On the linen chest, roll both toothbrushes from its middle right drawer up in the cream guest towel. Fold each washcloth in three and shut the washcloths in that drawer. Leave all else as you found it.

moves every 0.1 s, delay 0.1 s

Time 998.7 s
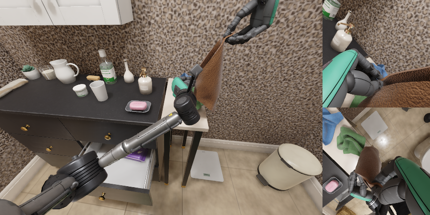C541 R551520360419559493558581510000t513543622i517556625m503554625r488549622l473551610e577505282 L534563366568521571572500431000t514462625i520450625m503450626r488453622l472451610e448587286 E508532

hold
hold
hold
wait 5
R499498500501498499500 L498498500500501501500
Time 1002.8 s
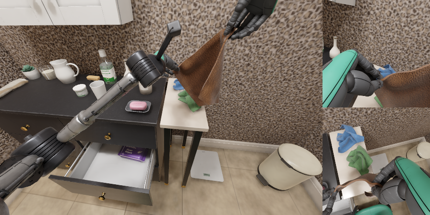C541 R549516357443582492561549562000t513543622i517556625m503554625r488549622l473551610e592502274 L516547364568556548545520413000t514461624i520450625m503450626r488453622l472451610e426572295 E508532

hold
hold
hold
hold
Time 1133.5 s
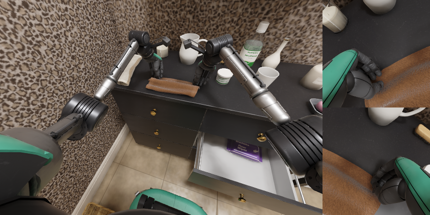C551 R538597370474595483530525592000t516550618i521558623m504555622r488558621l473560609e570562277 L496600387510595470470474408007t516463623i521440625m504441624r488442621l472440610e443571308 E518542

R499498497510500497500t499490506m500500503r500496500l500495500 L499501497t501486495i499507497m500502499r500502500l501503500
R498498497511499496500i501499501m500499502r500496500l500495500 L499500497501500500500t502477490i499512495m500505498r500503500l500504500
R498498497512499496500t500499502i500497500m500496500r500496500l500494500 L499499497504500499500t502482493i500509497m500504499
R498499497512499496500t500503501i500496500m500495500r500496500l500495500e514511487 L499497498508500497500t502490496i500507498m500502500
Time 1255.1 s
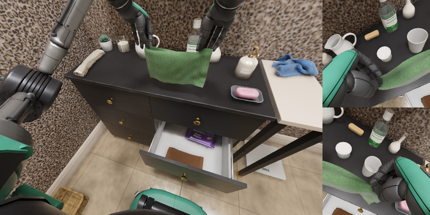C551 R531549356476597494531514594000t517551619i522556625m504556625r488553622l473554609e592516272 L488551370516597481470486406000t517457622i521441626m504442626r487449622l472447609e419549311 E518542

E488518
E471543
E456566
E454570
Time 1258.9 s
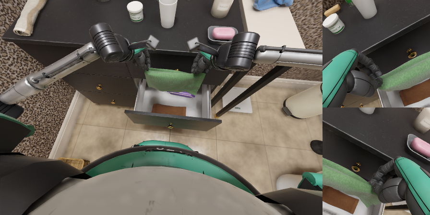C569 R533602329479598497511505599000t517551619i522556625m504556625r488553622l473554609e617535268 L487603334520598492489495401000t517457622i521441626m504442626r487449622l472447609e397568277 E506560

R503540498 L502539500
R502536499 L501535500500500500500m500510495
R501531499500500500500t502515492e496511503 L500531500
R501524499 L500524500500500500500
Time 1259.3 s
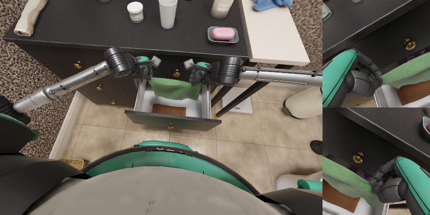C569 R534618329479598496511506599000t517551619i522556625m504556625r488553622l473554609e615542269 L488619334520598491489493401000t517457622i521441626m504443626r487449622l472447609e399572273 E506560

R500516500500500500500 L500517500i499519493
R500508500 L500508499
Lr500501500
L500499500500500500500i499519492
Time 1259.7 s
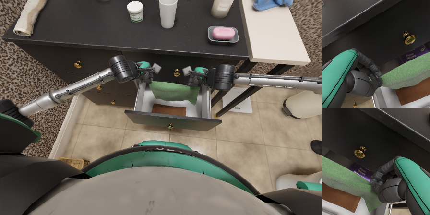C569 R534624329479598496511507599000t517551619i522556625m504557625r488553622l473554609e614545270 L488625333520598491489493401000t517457622i521441626m504443625r487449622l472447609e400574272 E506560

Lm501510496
R500500499 L500500501
R500506499e502520491 L500505500e503511496
R499515499499500500500e503546483 L500514499499500500500e506528491
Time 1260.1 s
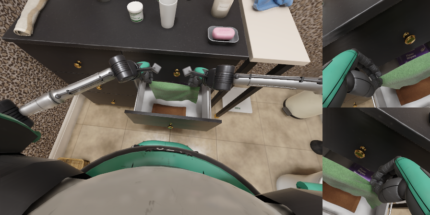C569 R534623328479598496511506599000t517551619i522556625m504557625r488553622l473554609e614545270 L488625334520598491489493401000t516457622i520441626m504444626r487450622l472447609e400574272 E506560

R500524498e502562480 L500524498e509541487
R499527499499499500500e500563480 L500528500i500519492e510545486
R499526500e497559481 L500527501e510543487
R499522500e496555483 L500522500e510540488
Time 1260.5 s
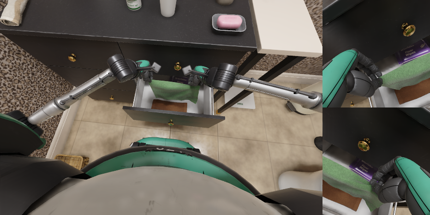C571 R533624324479598494511509599000t517551619i522556625m504557625r488553622l473554609e614557259 L487626329520597490489492401000t517457622i521442626m504444626r487450622l472447609e402579263 E506560

R498514500502500500500e495550485 L500513500t502475488e510538490
R499504501e494540485 L500504500501500500500e510529491
Re495521490 Ll500501500e507514494
Lr500501500
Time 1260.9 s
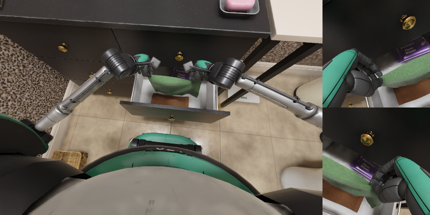C574 R533620320479598495511507599000t517551619i522556625m504557625r488553622l473554609e611569248 L487621325520597491489493401000t517457623i521441626m504443626r487450622l472447609e406585254 E506560

Rr500499500 Li498520492
L500501499
hold
Lm500511495
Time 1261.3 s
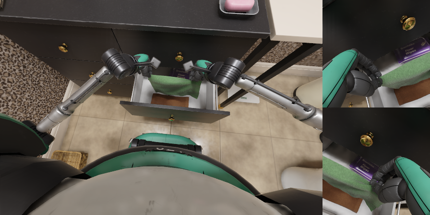C574 R533620321479598496511507599000t517551619i522556625m504557625r488552622l473554609e611570247 L487621325520598491489493401000t516457623i518441626m504444626r487450622l472448609e407586254 E506560

hold
hold
Lt503474487
hold
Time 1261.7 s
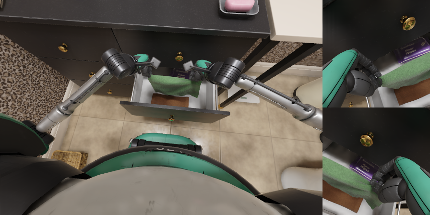C574 R533620321479598496511507599000t517551619i522556625m504557625r488552622l473554609e611570247 L487621325520598491489493401000t515457623i518441626m503444626r487450622l472448609e407586254 E506560

Lm502510495
hold
hold
hold
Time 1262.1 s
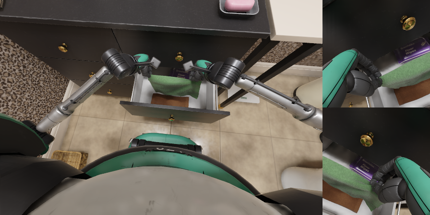C574 R533620321479598496511507599000t517551619i522556625m504557625r488552622l473554609e611570247 L487621325520598491489493401000t515457623i518441626m504444626r487450622l472448609e407586254 E506560

hold
hold
hold
hold
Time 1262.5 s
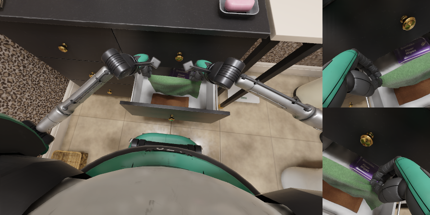C574 R533620321479598496511507599000t517551619i522556625m504557625r488552622l473554609e611570247 L487621325520598491489493401000t515457623i518441626m504444626r487450622l472448609e407586254 E506560

R500498500e498502497 L500498500
R499490500501500500500e492504490 L500490500e508498493
R499481500e487501483 L500481501501500500500e513492487
R499474500501499500500e484496481 L500474500e515486486
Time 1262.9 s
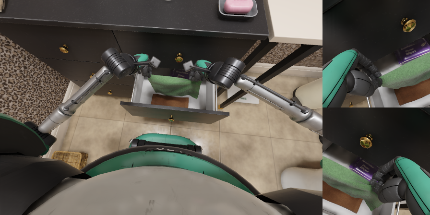C573 R533619322479598496511506599000t517551619i522556625m504557625r488552622l473554609e610573246 L487621326520597491489493401000t515457623i518441626m504444626r487450622l472448609e408588253 E506560

R499473499e483493482 L499473499e514483488
R499476499e482494484 L499476499e513483489
R499481500e481494484 L500482499e513484489
R499489500e481495484 L500490499499500500500e513485488
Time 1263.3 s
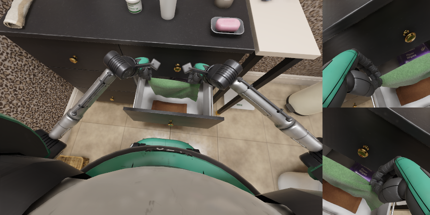C570 R534620327479598496511506599000t517551619i522556625m504557625r488552622l473554609e603583244 L487621332520598492488494401000t515457623i518441626m504444626r487450622l472448609e414593254 E506560

R500498499499500500500e485501487 L500498499e510493491
Re492504494
hold
hold
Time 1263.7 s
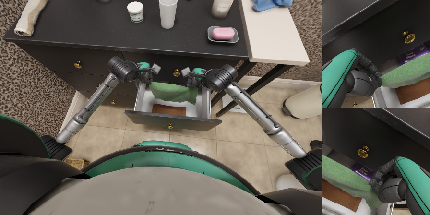C569 R534624328479598495511507599000t517551619i522556625m504557625r488552622l473554609e598587242 L488625333520597490488493401000t515457623i518441626m504444626r487450622l472448609e418594252 E506560

hold
hold
hold
hold
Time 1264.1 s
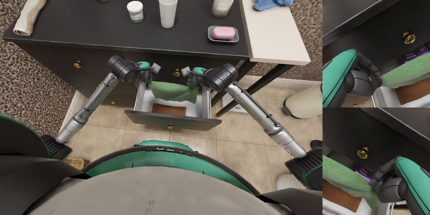C569 R534623328479598495511507599000t517551619i522556625m504557625r488552622l473554609e598587242 L488625333520597491488493401000t515457623i518441626m504444626r487450622l472448609e418594252 E506560

hold
hold
R500499500
hold
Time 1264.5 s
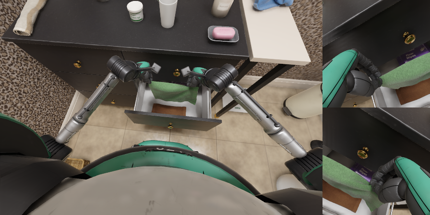C569 R534623328479598495511507599000t517551619i522556625m504557625r488552622l473554609e598587241 L488625333520597491488493401000t515457623i518441626m504444626r487450622l472448609e418594252 E506560

hold
hold
hold
hold
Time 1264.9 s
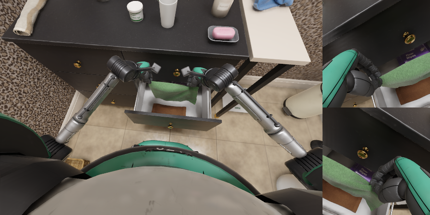C569 R534623328479598495511507599000t517551619i522556625m504557625r488552622l473554609e598587241 L488625333520597491488493401000t515457623i518441626m504444626r487450622l472448609e418594252 E506560

hold
hold
hold
hold
hold
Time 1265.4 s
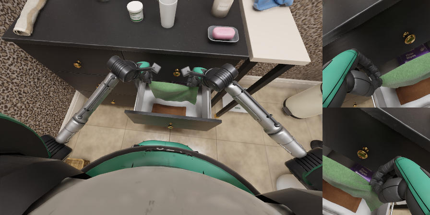C569 R534623328479598495511507599000t517551619i522556625m504557625r488552622l473554609e598587241 L488625333520597491488493401000t515457623i518441626m504444626r487450622l472448609e418594252 E506560

hold
R500499500 L500499500
R500494500 L500494500
R500487500 L500488500
R499480500501500500500 L500479500
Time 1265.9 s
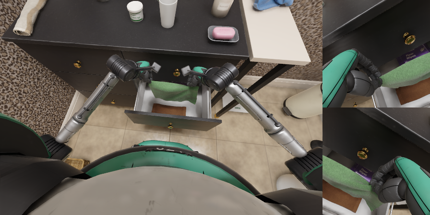C569 R534622328479598495511507599000t517551619i522556625m504557625r488552622l473554609e598587242 L488623333520598491488493401000t515457623i518441626m504444626r487450622l472448609e418594252 E506560

R498473500 L500473500501499500500
R497467501501500501500 L500466500
R496463501 L500463500501500499500
R494462501501500501500 L500462500
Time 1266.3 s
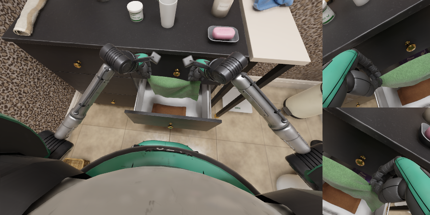C569 R533610329478597497511506599000t517551619i522556625m504557625r488552622l473554609e598586244 L488611333520598492489494401000t515457623i518441626m504444626r487451622l472448609e419594255 E506560

R494462501 L499463500500500499500
R493462501 L497461501
R490461502501500501500 L494461501500500499500
R488462502e489494526 L489461501
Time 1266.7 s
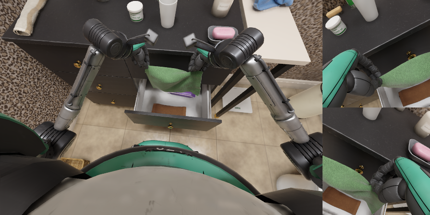C569 R530594329477597498511505599000t517551619i522556625m504557625r488552622l473554609e596585251 L487595334522597493489495401000t515457623i518441626m504444626r487451622l472448609e420592262 E506560

R486462503e487492529 L485463502
R484463503500500500500 L482464502501500500500
R482466503 L481466503501500499500
R480469503501500500500 L480469503e491488516
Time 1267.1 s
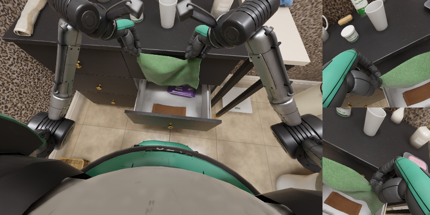C569 R524579330476597499511504599000t517551619i522556625m504557625r488552622l473554609e590582263 L480581335522597494489496401000t515457623i518441626m504444626r487451622l472448609e420589269 E506560

R479471504 L479471504e481481516
R477473507 L477473506e471475514
R475475509 L474474508e467471511
R472477510e477482528 L471477509e465470506
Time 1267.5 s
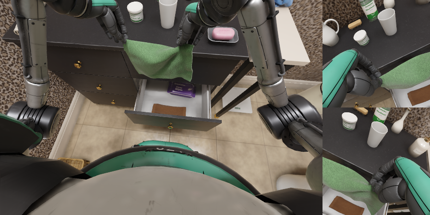C569 R515568332476597500511503599000t517551619i522556625m504557625r488552622l473554609e581578275 L471569337523597494489496401000t515457623i518441626m504444626r487451622l472448609e413582275 E506560

R470479511e483475528 L470478511e465470501
R471482512e490469527 L471481511e467470497
R474485511501501501500e495468523 L473484511e475476495
R480489509e498473517 L479489508
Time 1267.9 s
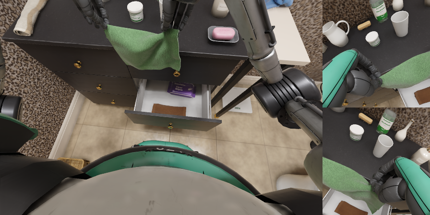C569 R503559336476597499511503599000t517551619i522556625m504557625r488552622l473554609e574568286 L459561341523597494489496401000t515457623i518441626m504444626r487451622l472448609e399569277 E506560

R486493506e499480511 L485493506
R493497503e500489506 L493497503
R498498501500500500500
hold
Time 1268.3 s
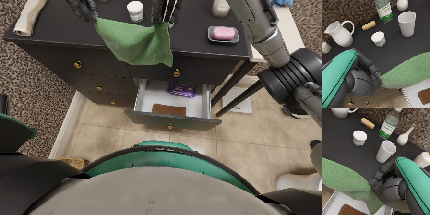C569 R497557338476597500511503599000t517551619i522556625m504557625r488552622l473554609e573559292 L454558344523597494489496401000t515457623i518441626m504444626r487451622l472448609e395566276 E506560

hold
hold
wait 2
R501500500 L500500499
hold
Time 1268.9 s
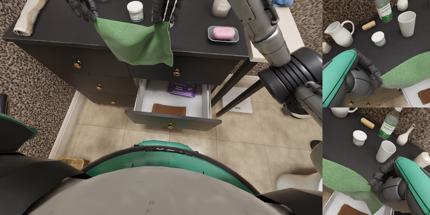C569 R498556339476597500511503599000t517551619i522556625m504557625r488552622l473554609e573559292 L454558344523597494489496401000t515457623i518441626m504444626r487451622l472448609e395566276 E506560

hold
hold
B500501500
B500506500
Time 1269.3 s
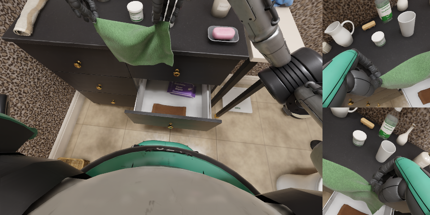C569 R498557339476597500511503599000t517551619i522556625m504557625r488552622l473554609e573559292 L454558343523597494489496401000t515457623i518441626m504444626r487451622l472448609e395566276 E506560

B500515500
B501526500
B501535500
B501542500
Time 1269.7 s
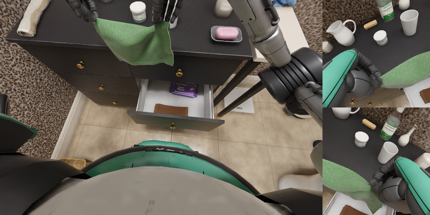C569 R498556339475597500511503599000t517551619i522556625m504557625r488552622l473554609e572559292 L454558343522597494489496401000t515457623i518441626m504444626r487451622l472448609e394566276 E506560

B502548500
B502554500
B502558500
B502560500
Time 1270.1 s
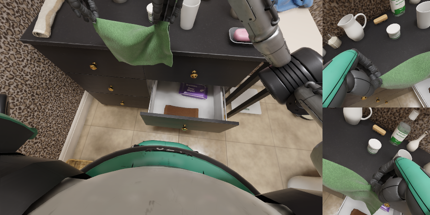C569 R498557339476597500511503599000t517551619i522556625m504557625r488552622l473554609e573559292 L454558343523597494489496401000t515457623i518441626m504444626r487451622l472448609e395566276 E506560

B502561500
B501560500
B502557500
B502553500
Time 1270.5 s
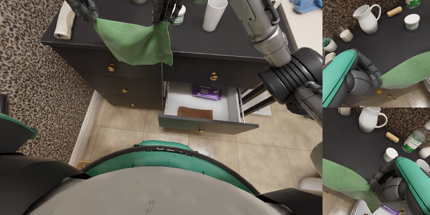C569 R498557339476597500511503599000t517551619i522556625m504557625r488552622l473554609e574559292 L454558343523597494489496401000t515457623i518441626m504444626r487451622l472448609e396566275 E506560

B502547500
B501540500
B501532500
B500524500
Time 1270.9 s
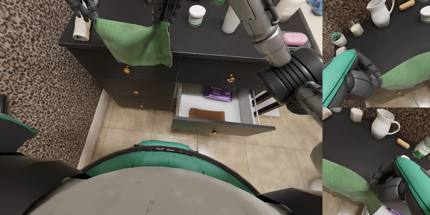C569 R498557339476597500511503599000t517551619i522556625m504557625r488552622l473554609e574559292 L454558343523597494489496401000t515457623i518441626m504444626r487451622l472448609e396566275 E506560

B500514500
hold
hold
hold
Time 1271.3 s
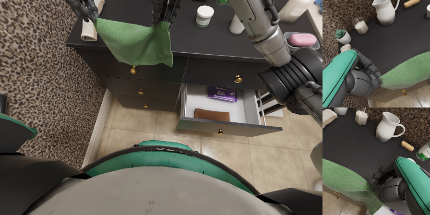C569 R498557339476597500511503599000t517551619i522556625m504557625r488552622l473554609e574559292 L454558343523597494489496401000t515457623i518441626m504444626r487451622l472448609e396566275 E506560

hold
hold
L499500500
hold
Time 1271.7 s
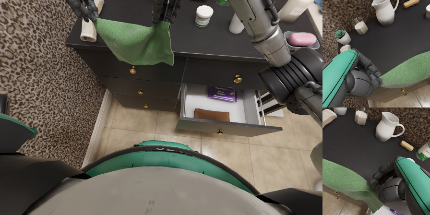C569 R498557339476597500511503599000t517551619i522556625m504557625r488552622l473554609e573559292 L454558343523597494489496401000t515457623i518441626m504444626r487451622l472448609e395566275 E506560

hold
E503495
E516475
E534449
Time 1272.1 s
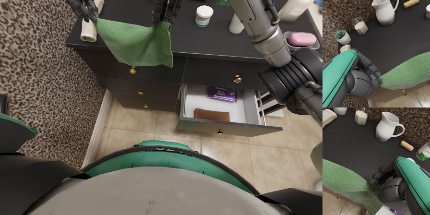C569 R498557339476597500511503599000t517551619i522556625m504557625r488552622l473554609e573559292 L454558343523597494489496401000t515457623i518441626m504444626r487451622l472448609e395566276 E506560

E546431
E545434
E530455
hold
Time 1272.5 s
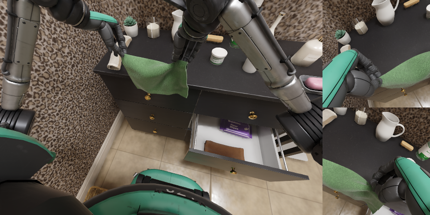C555 R513560334476597504526503596000t517551619i522556625m504557625r488552622l473554609e581563276 L471561346522597490474496404000t515457623i518441626m504444626r487451622l472448609e403569288 E515547

hold
hold
hold
hold
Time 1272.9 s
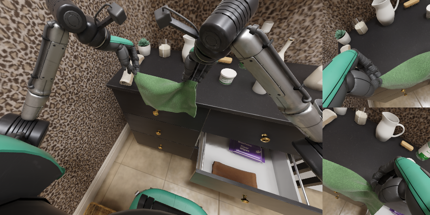C551 R519561332476597505531503595000t517551619i522556625m504557625r488552622l473554609e583564271 L477563346521597489469496405000t515457623i518441626m504444626r487451622l472448609e405570292 E518542

hold
R501502503 L501502503
R503505507501500500500 L502506506501500500500
R504509512502500500500 L504510511502500499500
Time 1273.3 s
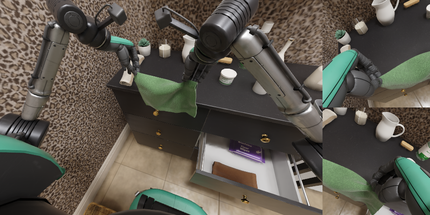C551 R519562333476597505531503595000t517551619i522556625m504557625r488552622l473554609e583564271 L477563346521597489469496405000t515457623i518441626m504444626r487451622l472448609e406570292 E518542

R505511516503500499500 L506513515503500498500
R507511520504500499500 L508512520504500498500
R508509523504500499500 L508510523505500499500
R509507525505500499500 L508507525505500499500
